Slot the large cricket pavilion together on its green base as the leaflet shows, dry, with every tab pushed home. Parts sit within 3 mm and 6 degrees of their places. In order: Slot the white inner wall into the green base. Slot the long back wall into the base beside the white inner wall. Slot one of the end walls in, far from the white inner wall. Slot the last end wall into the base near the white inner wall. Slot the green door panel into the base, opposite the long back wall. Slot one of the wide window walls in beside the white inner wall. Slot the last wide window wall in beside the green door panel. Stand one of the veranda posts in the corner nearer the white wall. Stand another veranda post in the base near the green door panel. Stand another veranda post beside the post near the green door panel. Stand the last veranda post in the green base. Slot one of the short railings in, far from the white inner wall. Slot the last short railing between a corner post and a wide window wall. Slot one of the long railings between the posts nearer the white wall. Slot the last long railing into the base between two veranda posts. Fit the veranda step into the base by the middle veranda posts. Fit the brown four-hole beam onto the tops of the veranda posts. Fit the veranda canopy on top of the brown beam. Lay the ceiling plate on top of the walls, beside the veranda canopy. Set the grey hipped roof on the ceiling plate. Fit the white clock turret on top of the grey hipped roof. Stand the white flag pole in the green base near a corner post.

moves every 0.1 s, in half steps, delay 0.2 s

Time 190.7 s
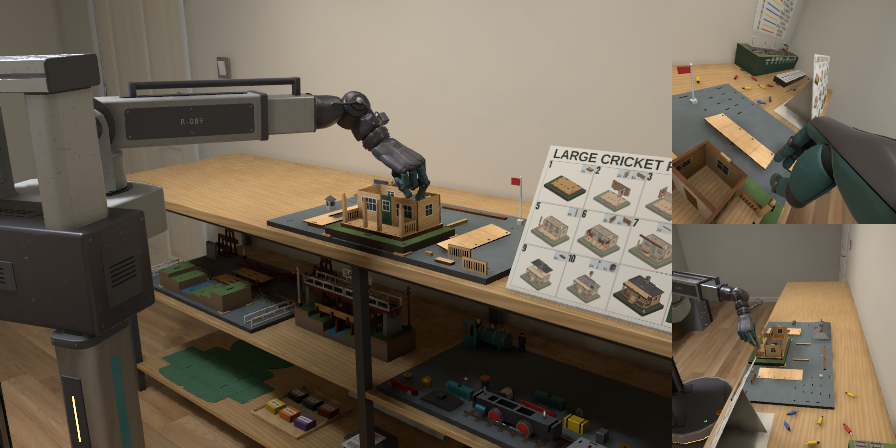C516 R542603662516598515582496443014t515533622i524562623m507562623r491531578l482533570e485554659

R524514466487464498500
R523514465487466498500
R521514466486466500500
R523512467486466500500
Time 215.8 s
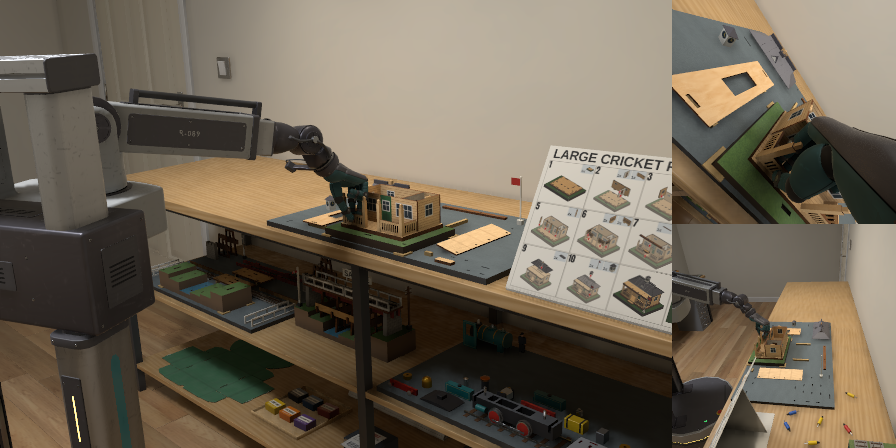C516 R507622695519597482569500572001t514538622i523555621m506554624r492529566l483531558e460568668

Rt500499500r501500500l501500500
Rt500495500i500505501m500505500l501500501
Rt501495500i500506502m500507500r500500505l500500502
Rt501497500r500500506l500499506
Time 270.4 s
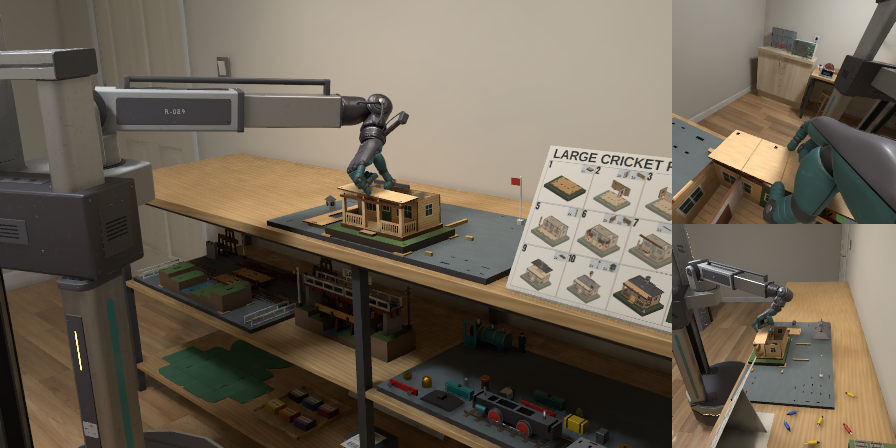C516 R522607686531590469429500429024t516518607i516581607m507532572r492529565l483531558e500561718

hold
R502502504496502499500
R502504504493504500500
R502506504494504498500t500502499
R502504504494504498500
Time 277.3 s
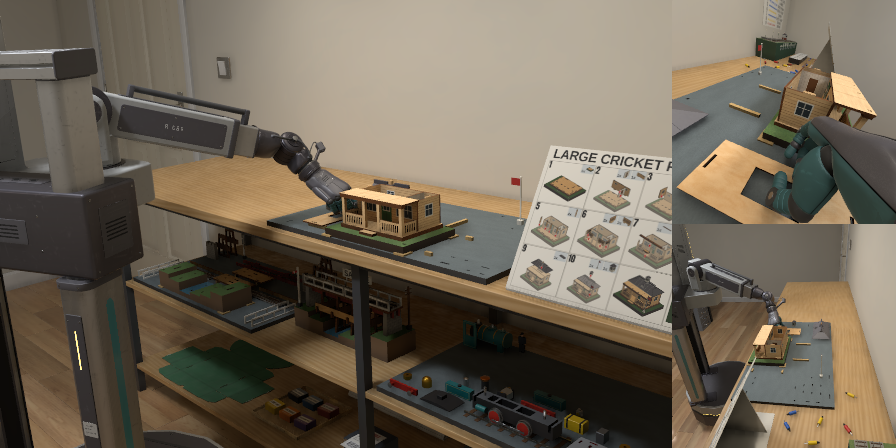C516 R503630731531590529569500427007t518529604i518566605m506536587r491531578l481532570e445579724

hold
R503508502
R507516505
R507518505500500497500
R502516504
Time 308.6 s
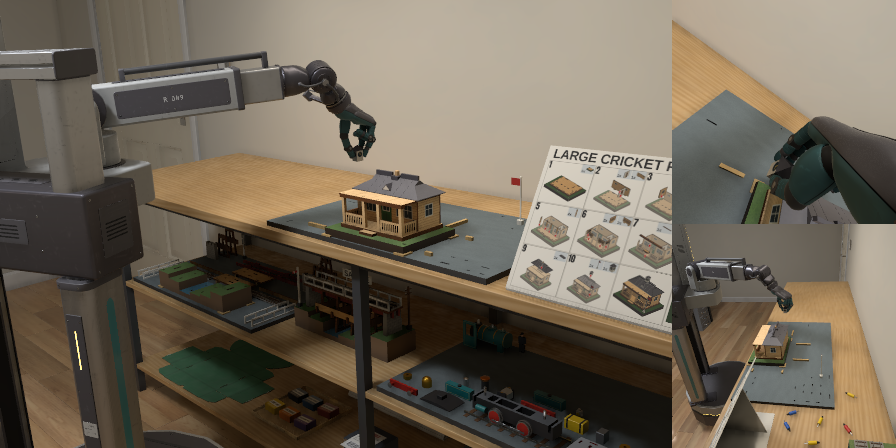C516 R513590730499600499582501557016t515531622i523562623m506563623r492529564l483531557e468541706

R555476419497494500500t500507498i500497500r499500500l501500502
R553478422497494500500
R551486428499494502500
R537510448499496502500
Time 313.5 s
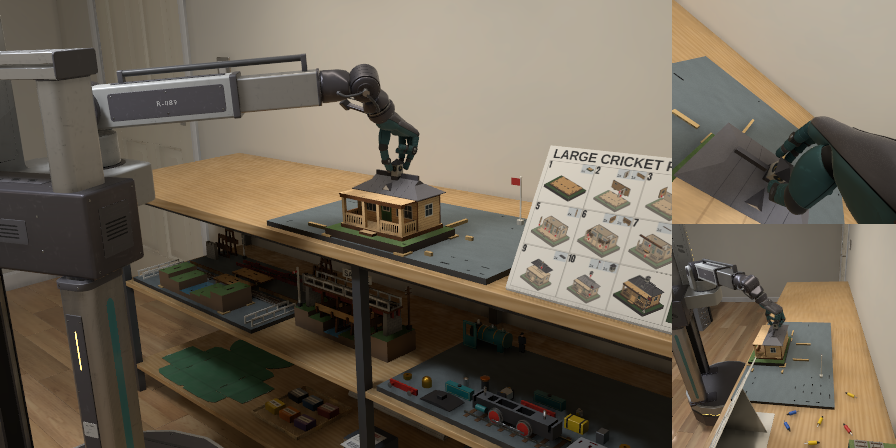C516 R534593699497600496577504564031t514524622i524570623m506571623r491531577l482531568e491542680

R499458502l500501502
R500466503
R500478503
R500488503
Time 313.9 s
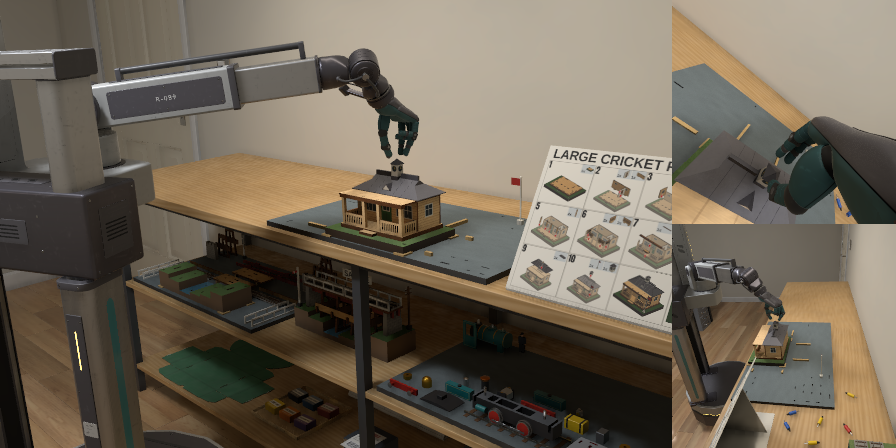C516 R534584699498600496577504564031t514524622i524571623m506571623r491531578l482532570e491535680

hold
hold
hold
B500496500
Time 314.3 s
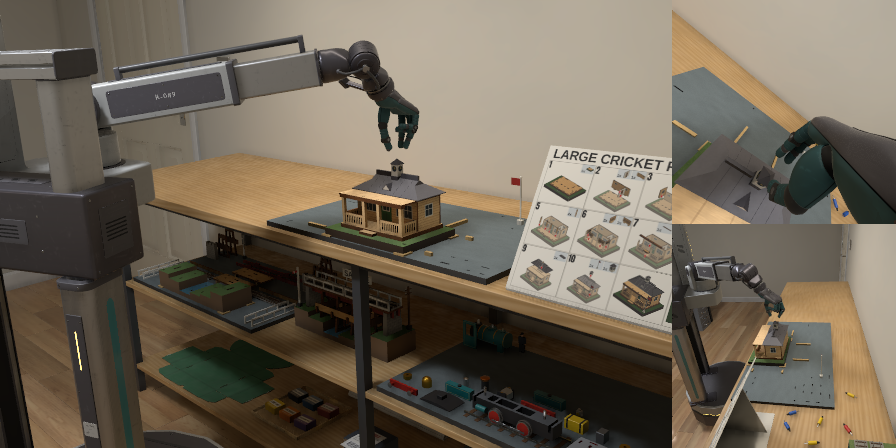C516 R534581699497600496577504564031t514524622i524571623m506571623r491531578l482532570e491532680

B502486500
B504472500
R507504500 B505459500
B506450500
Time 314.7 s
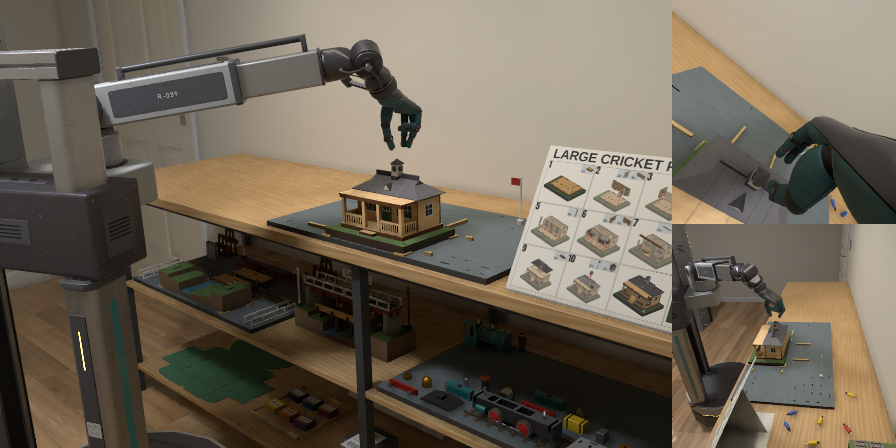C516 R537580698498600496577504564031t515524622i524571623m506571623r491531578l482532570e494532679

B507445500
B507445500
B507449500
B506457500
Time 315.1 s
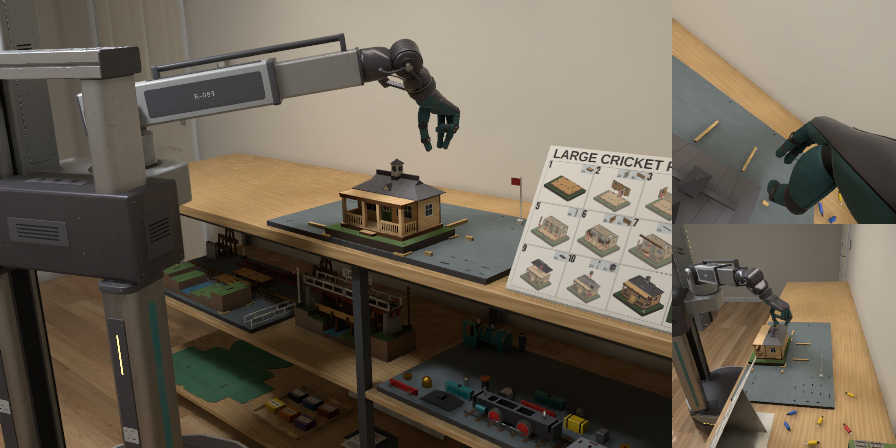C516 R560581691497600496577504564031t515524622i524571623m506571623r491531578l482532570e514532673

B504469500
B502484500
hold
hold
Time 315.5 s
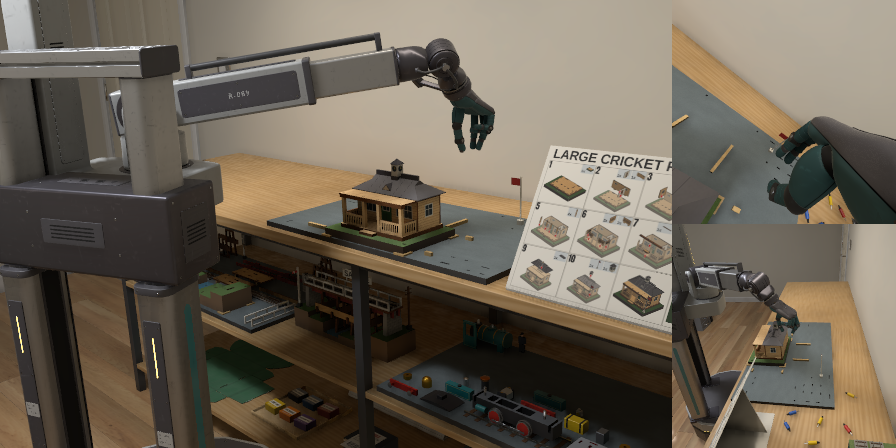C516 R576581686497600496577505564031t515524622i524571623m506571623r491531578l482532570e531532668

hold
hold
hold
hold
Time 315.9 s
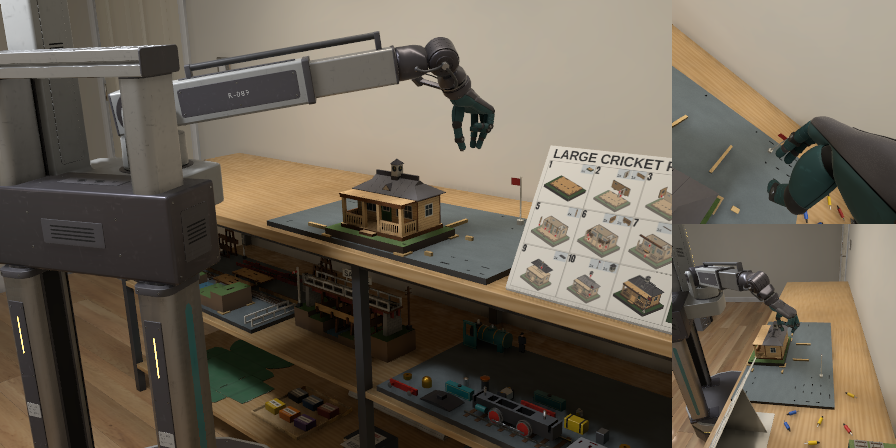C516 R576581686497600496577504564031t515524622i524571623m506571623r491531578l482532570e533532668

R500500503t500501500i500499500m500499500
R509504509502500501500
R520512517503500502500t500502500i500498500m500498500
R539522528507498505500
R557532538510498507500t500502500i500496500
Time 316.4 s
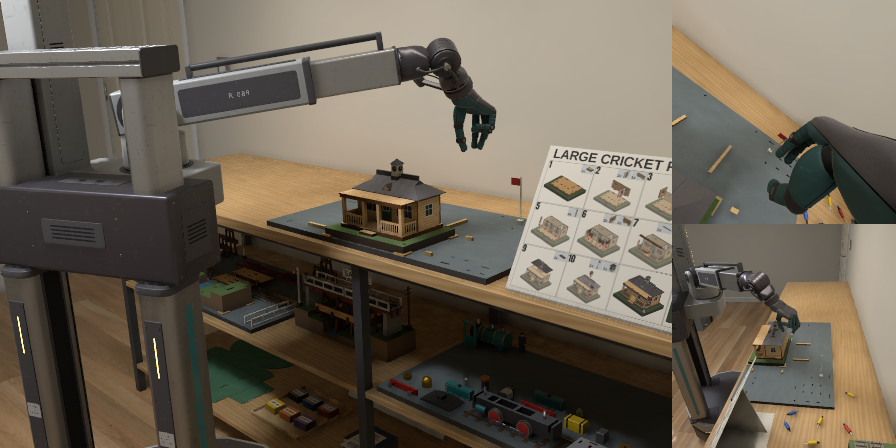C516 R577581686497600497577504564030t515525622i524570623m506570623r491531578l482532570e534532668

R571540545513498506500
R577544550513498506500t501507498i499494499m500497499r500500498l501500499
R576542549513498506500t500501500i500498500m500499500r500500499l500500501
R570540547513498506500t500503500i500498499m500496500r499500500
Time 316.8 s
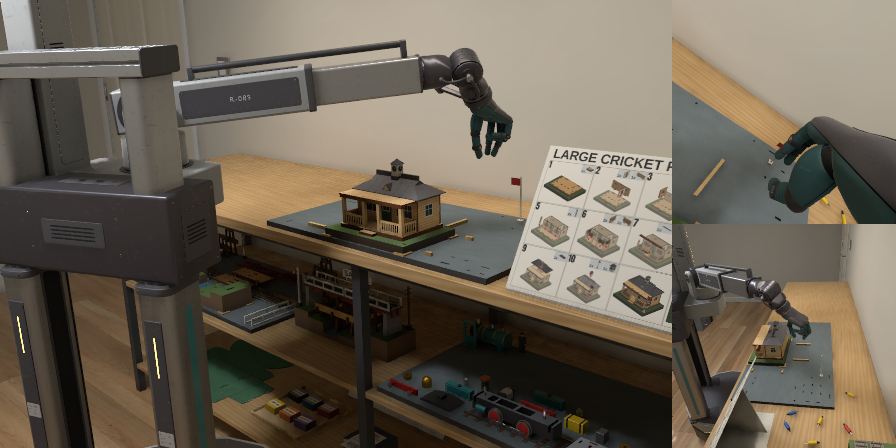C516 R588588694492600504576504565025t515527622i524566623m506569623r491531578l482532570e548539671

R558534539511498505500t500502501i500499500m500496501r500500501
R544528531509498501500t500501500m500499500
R526522519504500501500t501507498i500496500m500497499r500499497l501500498
R509518509503500500500t500501500i501500500m500499500r500500499l501500500
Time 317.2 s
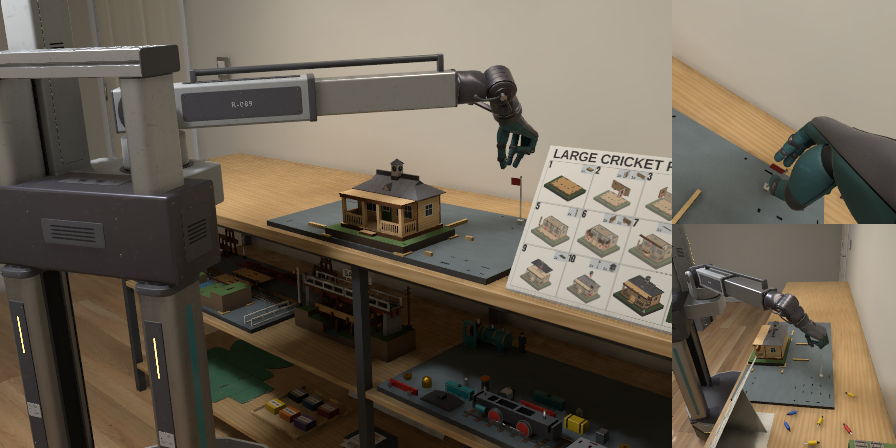C516 R603597704486598512574502567018t515531622i523563623m506565623r491531578l481532571e567547676

Rt500503500i500499500m500498500r500500499l501500500
R499502502t499498501i500502500r500500501
Rl500501501
hold
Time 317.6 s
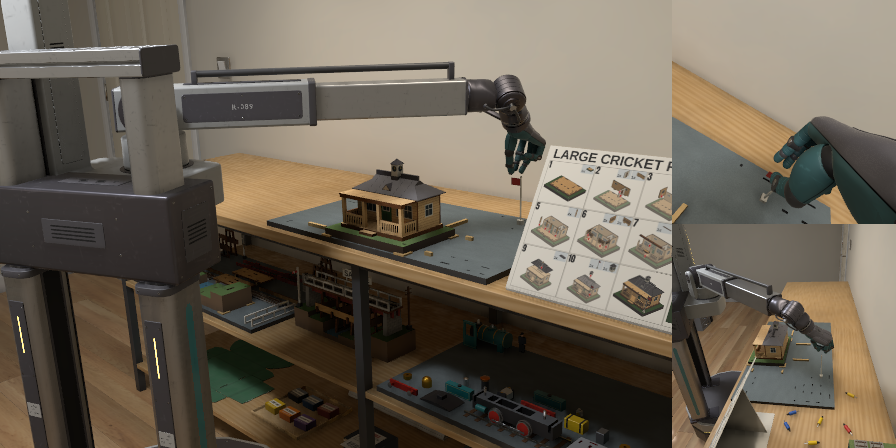C516 R607601706486598515574501567013t516534621i524561623m506563623r491531578l482532570e570551676

Rm500501500
R499506502
R499516502r500500499
R499522502
R499524502
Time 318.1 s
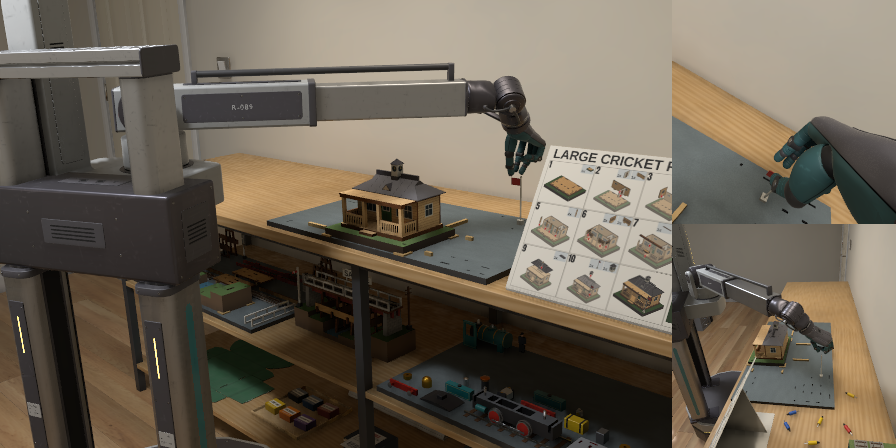C516 R607602706486598515574500567015t515533622i524562623m506563623r491531579l481533571e570552676

R500520503
R500514503
hold
hold
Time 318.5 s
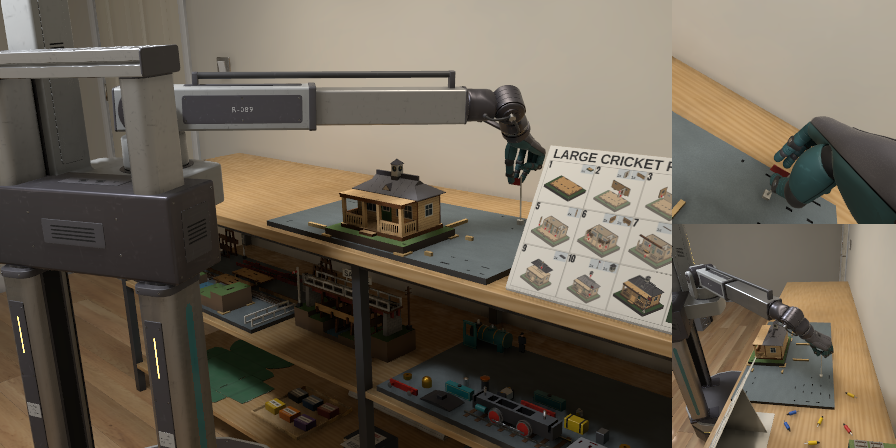C516 R607607706486598515574500567015t515533622i524562623m506563623r491531578l481533570e570556676

Rt500502500i500498499m500499500
Rt500505500i500494499m500496500
Ri500497499m500496500
Rt500504500m500496500
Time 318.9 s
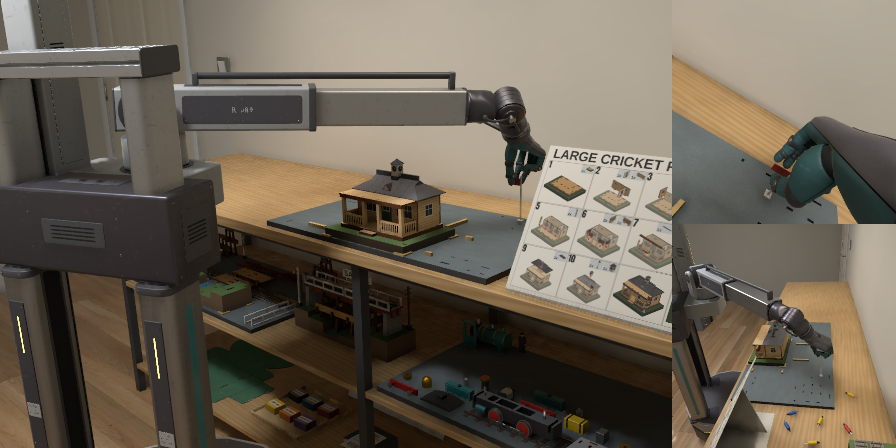C516 R607607706486598515574500567013t515534622i524561622m506562623r491531578l481533570e570557676

Rt500504500i500499500m500496500
Rt500504500i500496499m500496500
Rt500504500i500496499m500495500
Rt500504500i500496499m500495500
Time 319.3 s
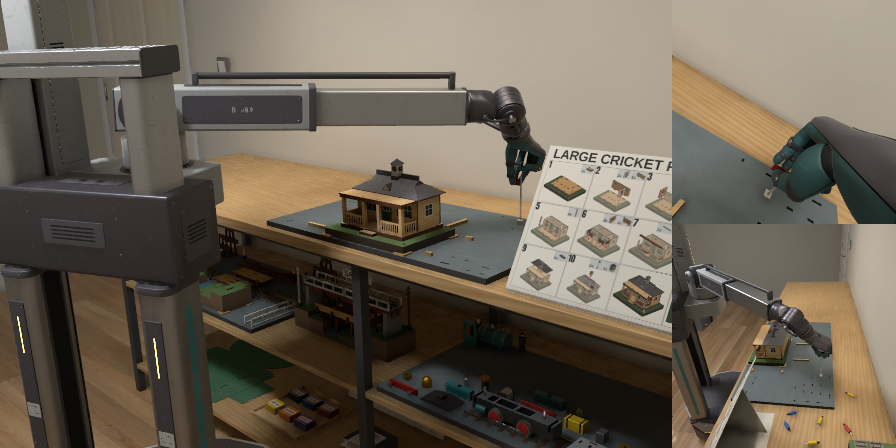C516 R607607706486598515574500567003t515539622i524558622m506557623r491531578l481533570e570557676

Rt500501500i499500500m500499500
Rt500505498i499499500m500499499r500500498l501500499
Rt501510495i499497499m499496497r500499496l501499497
Rt501512494i499495498m499494496r500499496l502499496
Rr500499496l502499496
Rt501509496m500495498r500499496l502500496
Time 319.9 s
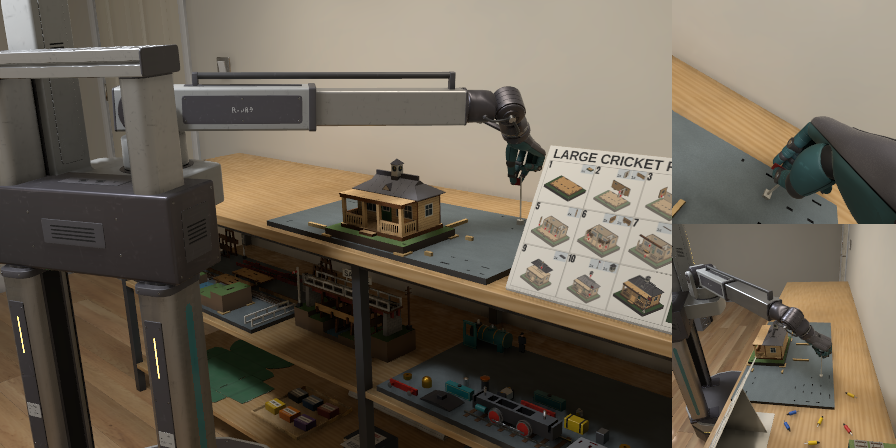C516 R607607706486598515574500567000t515542622i523555621m506555623r491531577l482532569e570557676

R499492502t501508497i500496499r500499496l501499496
R499482502t501507497i500497499m500496498r500499496l501499496
R494474501500504500500t501506498r500499496l501499496
R490472497500510500500m500497499r500499496
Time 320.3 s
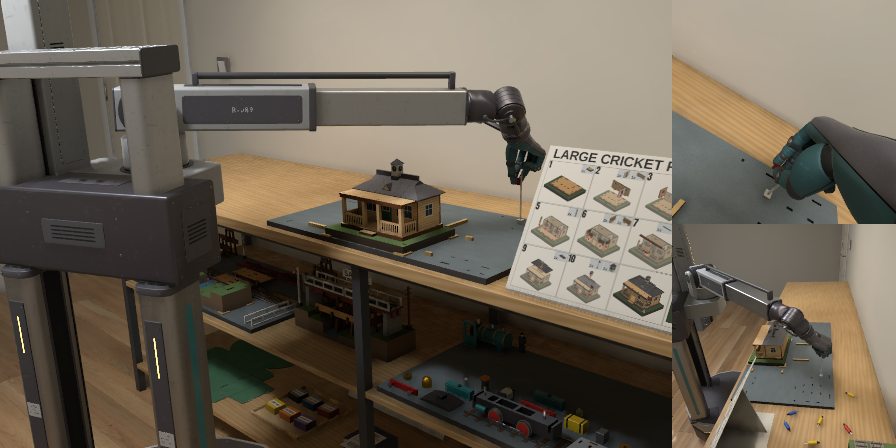C516 R607607706486598515574500567000t515543621i523555621m506554622r492530573l483531563e570557676

R483482490500522500500t500506498i499498500r500499496l500501498
R476492485500532500500r500500497l500501500
R473496483500534500500t500505498
R471496482500536500500i500497499r500501498l500500502
